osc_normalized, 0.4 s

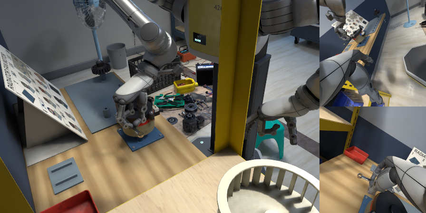R 593 94 105, 19 10 -98, 97 -20 17, 0, tips 18 43 123, 20 60 124, 7 49 68, -11 47 61. L 330 369 52, 0 -1 -100, -47 88 0, 104, tips 9 10 133, 26 -112 134, 7 -112 135, -11 -43 71. Base. Camera 901 584 553, -53 -63 -56, -72 69 -8

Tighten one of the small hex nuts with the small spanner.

[0.018, -0.001, 0.007, 0.005, -0.010, -0.051, 1.00, 0.000, 0.000, 0.000, 0.000, 0.000, 0.000, 0.000, 0.000, 0.000, 0.000, 0.000, 0.000, 0.000, 0.000, 0.000, 0.000, 0.000, 0.000, -0.99, 0.000, 0.000, 0.000, 0.000, 0.000, 0.000, 0.000, 0.000, 0.000, 0.000, 0.000, 0.000, 0.000, 0.000, 0.000]
